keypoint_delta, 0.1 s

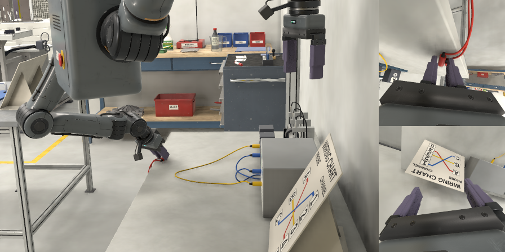R 246 190 1157, 0 100 0, -37 0 93, 94. L -124 617 1890, 41 73 55, -80 0 60, 22. Base. Camera 643, -1 26 97, 100 3 0

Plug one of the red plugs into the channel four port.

R500500500 L500504500501498500501499499 B500500500
